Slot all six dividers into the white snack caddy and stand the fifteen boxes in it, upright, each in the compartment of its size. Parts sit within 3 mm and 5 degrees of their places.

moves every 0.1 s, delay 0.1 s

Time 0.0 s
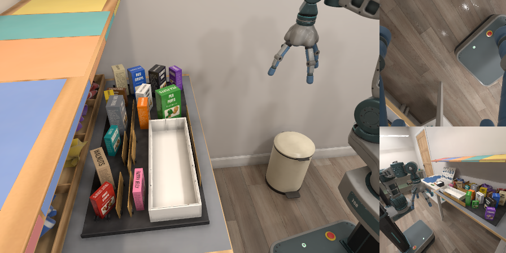C538 R593610479500600500530500405161t500407658i593500658m500593658r407500658e640553429

hold
R500497500
R500491500e500491500
R500482499e500482501
R500474500e499476498
R500471500e498476494
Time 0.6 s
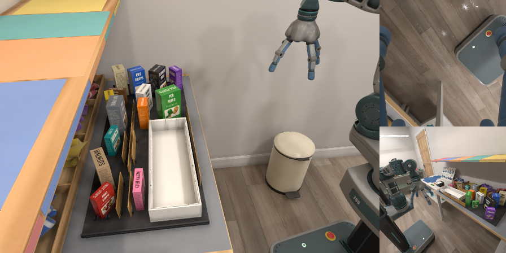C538 R593603479500600500530500405161t500407658i593500658m500593658r407500658e639547428

R499471500e499476495
R500473500e499477498
R500477500e500477502
R500482500e503479509
Re502488508
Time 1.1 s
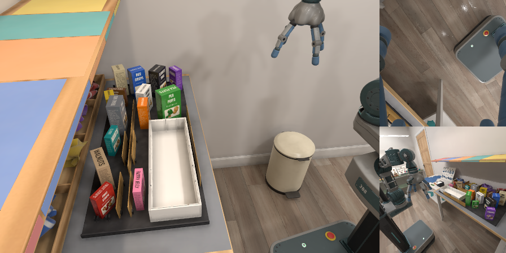C538 R593590479500600500530500405161t500407658i593500658m500593658r407500658e639535428

hold
hold
hold
hold
hold
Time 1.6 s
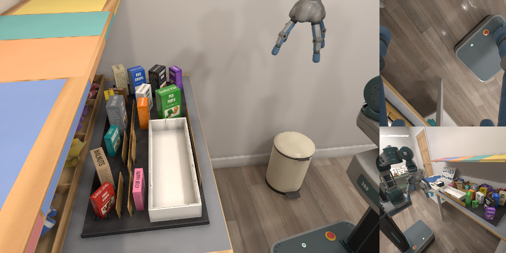C538 R593590479500600500530500405161t500407658i593500658m500593658r407500658e639534429

B500500498
B500500493
B500500485
B501500476
B501500467
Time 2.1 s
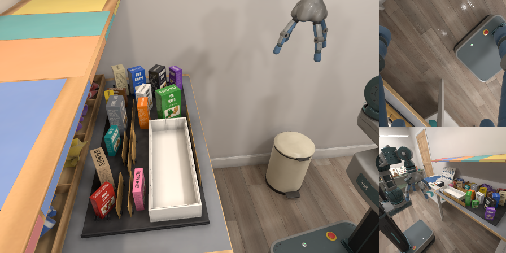C538 R596590481500600500527500404161t500407658i593500658m500593658r407500658e640534429

R501500500 B501500460
B501500453
B502500446
R500500500 B502500440
B502500435
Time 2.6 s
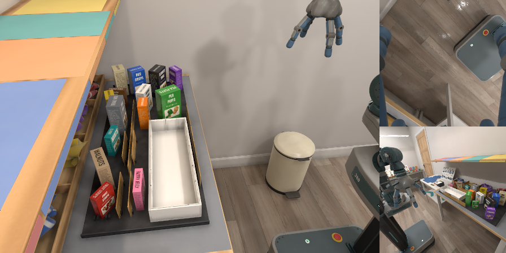C538 R613590491500600500510500401161t500407658i593500658m500593658r407500658e647534432

B502500430
B502500426
R500500500 B502500422
B503500420
B503500418
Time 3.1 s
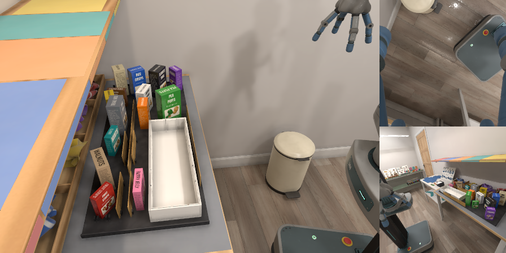C538 R647590501500600500479500402161t500407658i593500658m500593658r407500658e662534435

B502500417
B502500417
R501499500 B503500418
B503500420
B502500423
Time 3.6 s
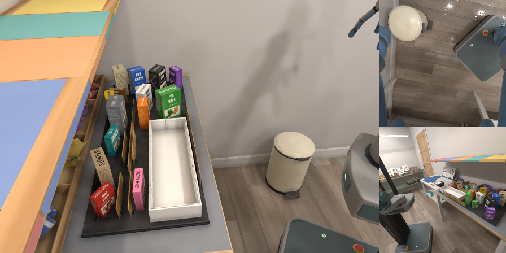C538 R679590501500600500453500412161t500407658i593500658m500593658r407500658e674534433

B502500426
B502500431
B502500436
R499500500 B502500442
B502500448
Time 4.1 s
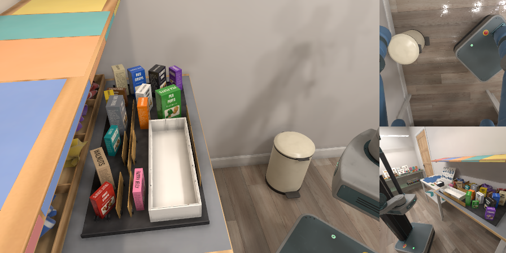C538 R708590493500600500432500427161t500407658i593500658m500593658r407500658e686534429

B501500456
B501500463
B501500471
R499499501 B501500479
B500500488
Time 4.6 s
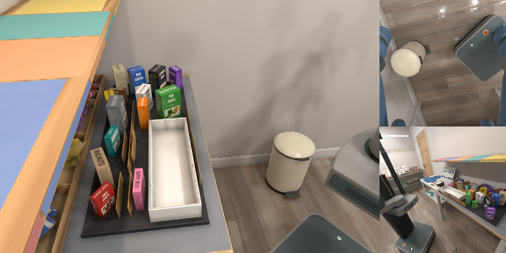C538 R723590485500600500421500438161t500407658i593500658m500593658r407500658e692534424

B501500496
R500500500 B506500502
B514500507
B523500512
B533501517
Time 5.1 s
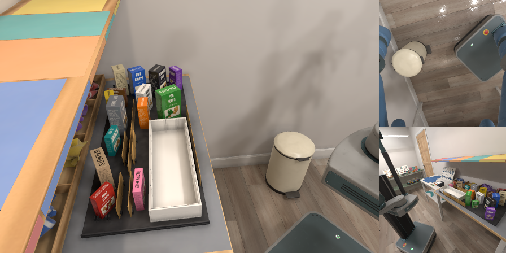C538 R718590490500600500422500437161t500407658i593500658m500593658r407500658e688534429

B541501520
R498500501 B548501522
B555501525
B561502529
R498500502 B564502531
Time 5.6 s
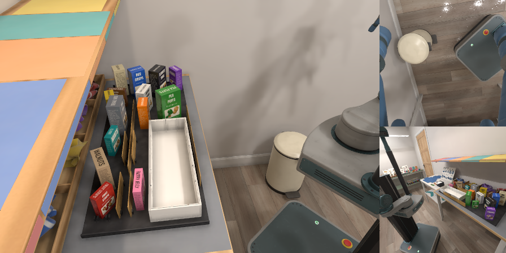C538 R690590516500600500428500430161t500407658i593500658m500593658r407500658e666534452

B567502531
B569502531
B569502532
B567502532
B564502530
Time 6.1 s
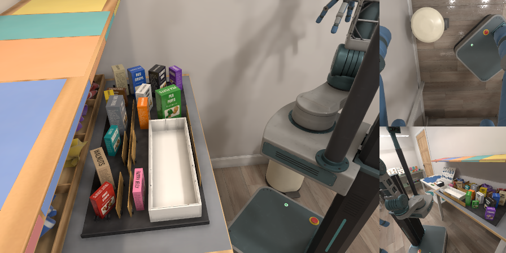C538 R649590547500600500437500422161t500407658i593500658m500593658r407500658e634534481

B560502528
B555501525
B548501522
B541501519
B533501516
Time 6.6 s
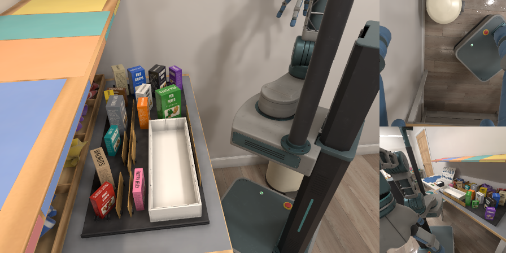C538 R618590566500600500444500417161t500407658i593500658m500593658r407500658e611534497

R501500499 B524500511
B514500506
B506500503
hold
hold
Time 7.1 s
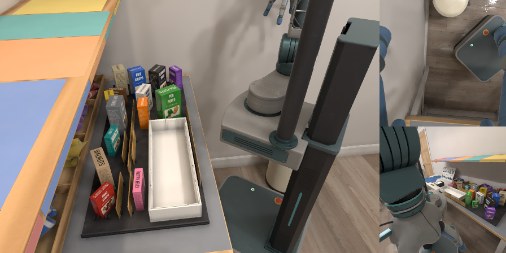C538 R608590572500600500447500415161t500407658i593500658m500593658r407500658e600534504

R498501499t500501500i499500500m500499500r501500500 B500500500
R490504497503501503500t500512500i488500500m500488500r512500500
R479509494506502506500
R463512488506502508500t500511500i489500500m500489500r511500500
R450514482503502507500t500510499i490500499m500490499r510500499
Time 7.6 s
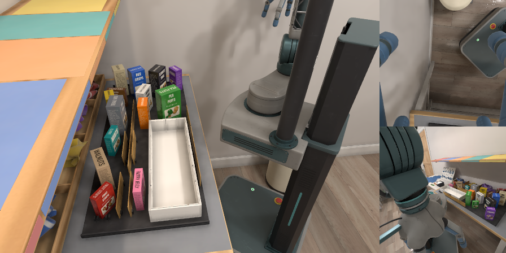C538 R602593570495600505445501417146t500418658i583500658m500583658r417500658e599533500

R441514478499502505500t500511500i489500500m500489500r511500500
R438513475495502502500t500511500i489500500m500489500r511500500
R437511474493501500500t500512500i489500500m500489500r511500500
R437511473493501499500t500511500i489500500m500489500r511500500
R437511472493501499500t500511500i489500500m500489500r511500500
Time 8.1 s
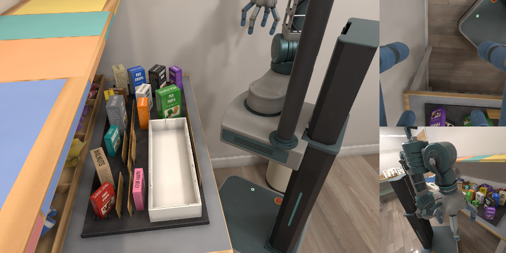C538 R568599556491600500442494419112t500436658i567500658m500567658r433500658e591534489

R438511471494501498500t500512500i489500500m500489500r511500500
R439511471494500497500t500512500i489500500m500489500r511500500
R439511470494500497500t500511500i488500500m500489500r512500500
R439511470495500496500t500505500i490500500m500490500r510500500
R440512469496500496500t500503500i495500500m500495500r505500500
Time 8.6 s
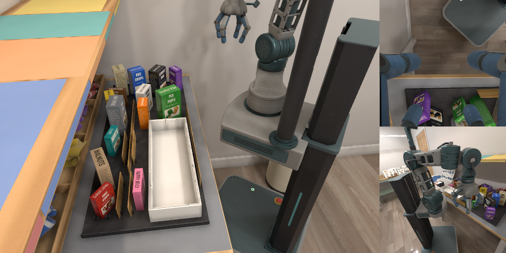C538 R539604542496599491440490420082t500451658i552500658m500553658r448500658e586534492

R440513468496499497500t500502499i498500499m500498499r502500499
R441513467497499498500t500506499i494500499m500494499r506500499
R441514467497499498500t500501500i498500500m500498500r502500500
R441515466498499498500i499500500r501500500
R442517466498499498500
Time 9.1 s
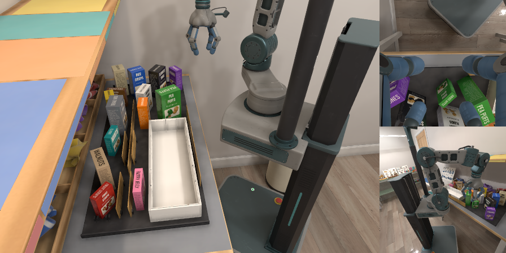C538 R509611526502599486441490420072t500455657i546500657m500546657r454500657e571533502

R444517465498499499500
R444518465498499499500t500499500
R444519464
R445520464498500500500e446506502
R446521463498500500500
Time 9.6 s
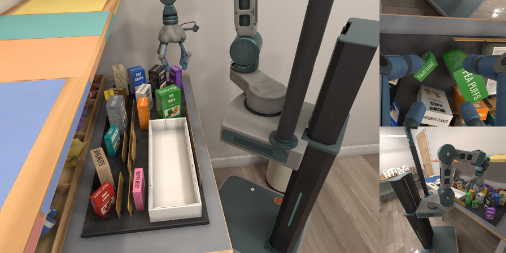C538 R477622505507598483441490420075t500453658i547500657m500547658r453500657e539534506

R448522462498500500500
R449523461498501500500
R456522462497504499500
R465520466497506499500
R476515473498506499500
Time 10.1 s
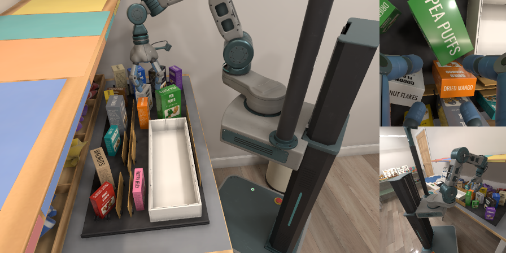C538 R455632487509597479438489422075t500453658i547500657m500547658r453500657e516539502

R485510480498505500500
R493505490
hold
R500500501500500500500
hold
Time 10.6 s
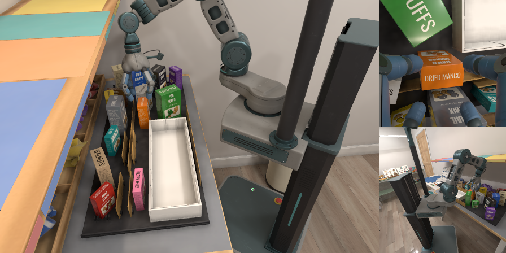C538 R449636480508597476434488426075t500453658i547500657m500547658r453500657e507542498

hold
R500507499
R501514498
R502518497
R502518496
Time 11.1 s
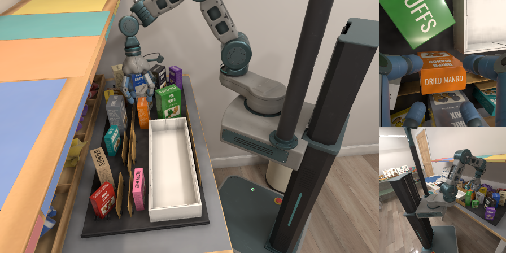C538 R449640479509597476434488426075t500453658i547500657m500547658r453500657e506543498

R502517496
R501515496
R501509498
hold
hold
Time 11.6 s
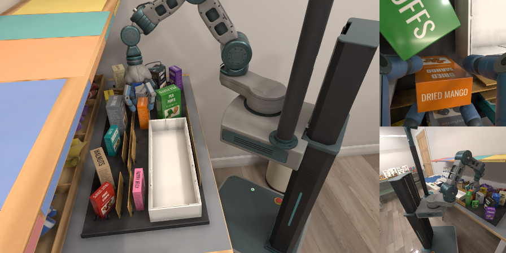C538 R450647478509597476434488426075t500453658i547500657m500547658r453500657e504545498

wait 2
Rt500505500i495500500m500494500r505500500
hold
Rt500505500i495500500r505500500
Rt500505500i495500500m500494500r505500500
Rt500505500i495500500m500494500r505500500
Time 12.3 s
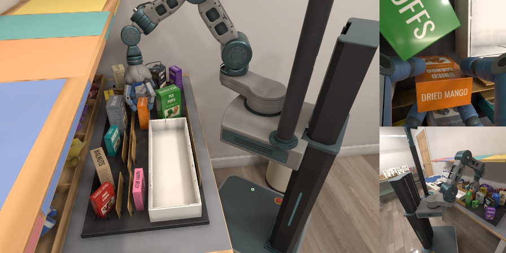C538 R450647478509597477434488426063t500459657i542500657m500541658r458500657e504545498

Rt500505500i495500500m500494500r505500500
Rt500502500i499500500m500498500r505500500
Rt500503499i496500499m500495498r504500499
Rt500508497i487500496m500486495r512500496
Rt500514495i479500493m500479492r520500493
Rt500514495i478500492m500478492r521500492
hold
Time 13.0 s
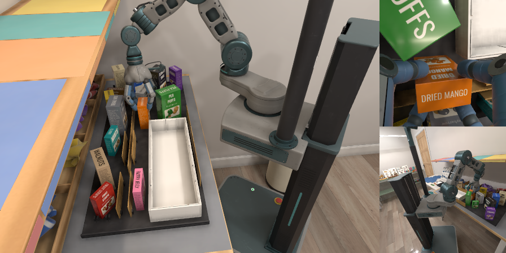C538 R450647478509597476434488426053t500464657i537500657m500536657r463500657e504545498

hold
hold
R499491498500500502500
R497481495500499503500
R498470484500499505500
R501463472499500505500
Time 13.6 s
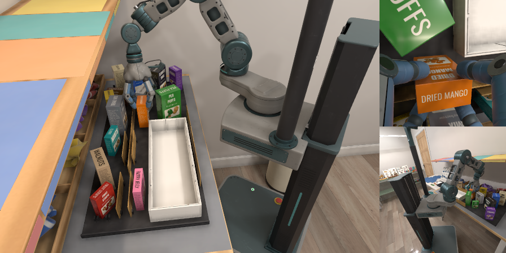C538 R449643477506597477434486426052t500464656i537500657m500535657r464500657e506543497

R509462459500503503500
R516466450500505500500
R521473441501505497500
R522479436502503495500
R522485434503502494500
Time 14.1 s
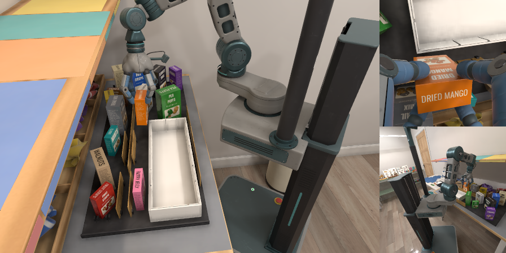C538 R455626455502597477431484429052t500464656i537500657m500535657r464500657e517536489

R521489432503501495500
R519492432503500497500
R519494431502500497500
R519497431501502498500
R520499432501502499500
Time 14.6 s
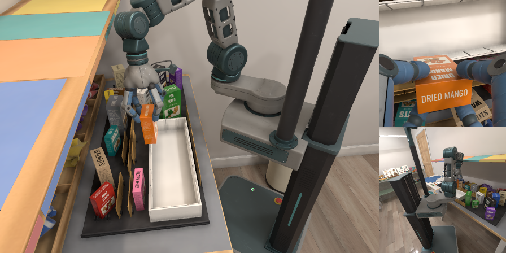C538 R465620420509598482429494430052t500464656i537500657m500535657r464500657e514536472

R521500432500502500500
R522501432499502500500
R523502433498502500500e494508463
R524503434497501501500
R525508435495498502500
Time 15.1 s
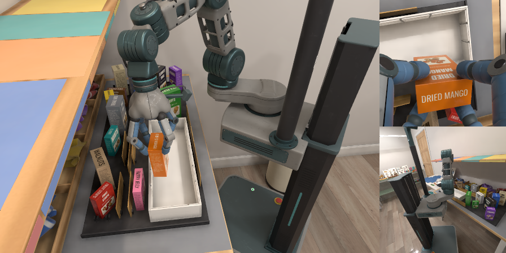C538 R476620384509598483426495433052t500464656i537500657m500535657r464500657e510538452

R525513437494496503500
R522523447495495503500
R518532459496495502500
R514541470
R511545478498498501500
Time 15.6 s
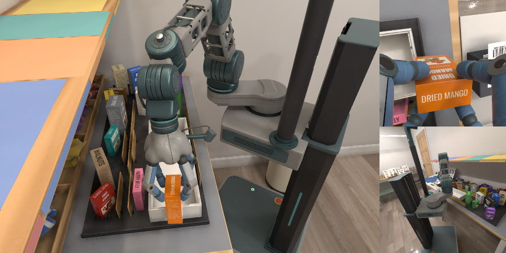C538 R488630355507597477430488429052t500464656i537500657m500535657r464500657e510544432

R508539486
R505529491
R502519497
R500511500
R499504501
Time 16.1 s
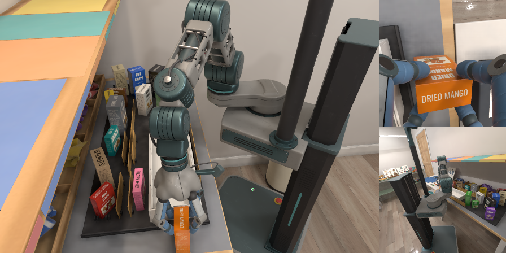C538 R492648347507597476431487428052t500464656i537500657m500535657r464500657e509550422

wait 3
R500500500t500506499i489500497m500490497r510500497
Rt500499500i501500500m500501500r499500500
Rt500498500i502500500m500502500r498500500
Rt500496500i504500500m500504500r496500500
Rt500492500i507500500m500509500r493500500
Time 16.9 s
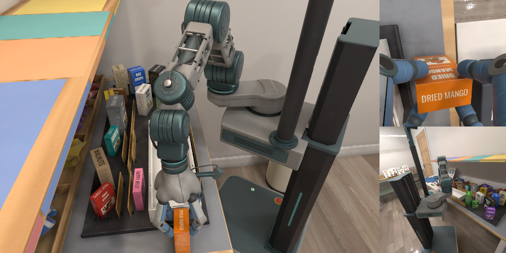C538 R492649347507597475431486429056t500462657i539500657m500537657r462500657e509550422

R500500501t500491500i508500500m500510500r491500500
Ri507500500
Rt500498500i503500500m500503500r497500500
R500493502
R499481505i499500500m500499500
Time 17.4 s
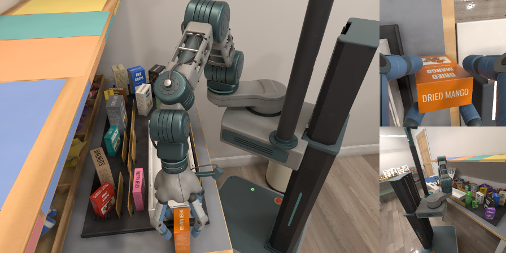C538 R492649347507597475431486428075t500453657i547500657m500547657r453500657e509550422

R498474507
R498475506t500500501
R499483504
hold
hold
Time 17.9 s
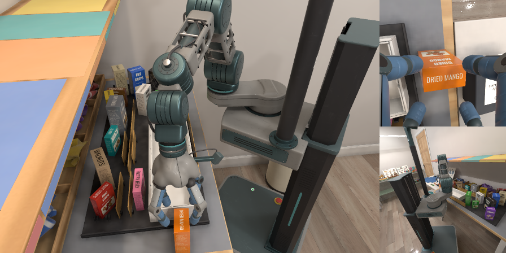C538 R491638350506597475431486429074t500454658i546500657m500546657r453500657e510546428

hold
hold
R491500508502499501500t500505500i495500500m500495500r505500500
R481501518505499502500i490500500r510500500
R469502529508499503500t500505500i496500500m500495500r505500500
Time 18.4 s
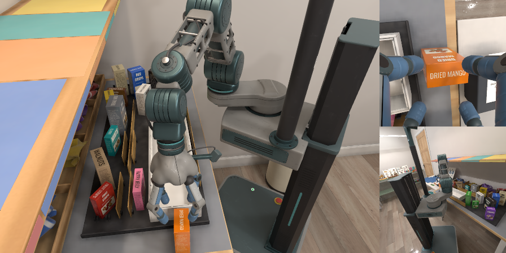C538 R488639353506597478432488427067t500457658i543500657m500543657r457500657e509546428

R463503536509499504500t500505500i496500500m500495500r504500500
R459504540509499503500t500505500i497500500m500495500r503500500
R459505540509499503500t500502500m500497500
R460507539509499502500t500506498i489500498m500491498r510500498
R465510536508499502500t500503499i497500499m500497499r502500499
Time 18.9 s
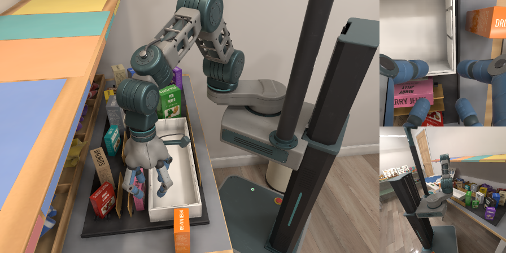C538 R469641371501600492434495425056t500462658i537500657m500538657r463500657e505547432

R473511529506499501500t500501500i501500500m500500501r499500500
R482509521504499501500t500498501i504500501m500503501r497500501
R491505510
Rr499500501
hold
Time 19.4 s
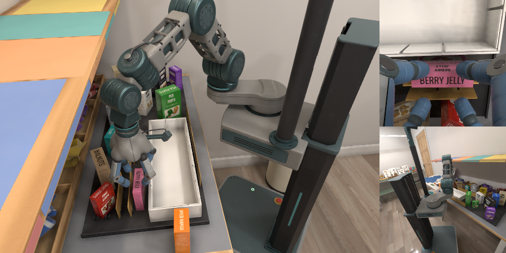C538 R459645383500600500436500424054t500464657i536500657m500537657r463500657e500549434

hold
R501508500
R501515500
R501518500
R500514500
R500508501
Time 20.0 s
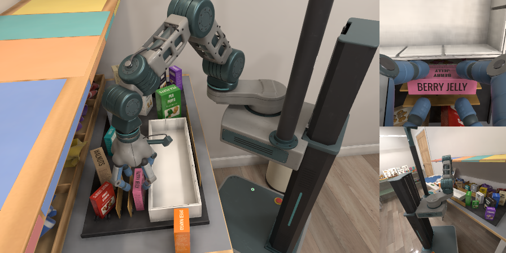C538 R459650383500600500435500424054t500464657i536500657m500537657r463500657e499551432

hold
R500500500
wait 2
Rt500505500i496500500m500495500r505500500
hold
Rt500505500i496500500r505500500
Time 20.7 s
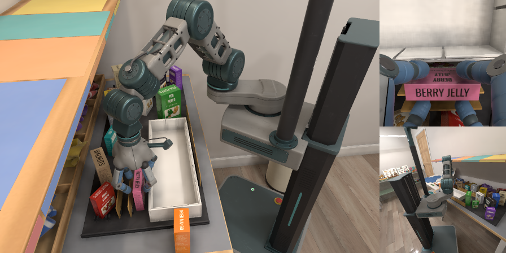C538 R459652383500600500435500424053t500464657i536500657m500536657r464500657e498551432

Rt500505500i496500500m500495500r505500500
Rt500505500i496500500m500495500r505500500
Rt500505500i496500500m500495500r505500500
Rt500501500i496500500m500495500r505500500
Rt500499500i496500500m500500499r499500500
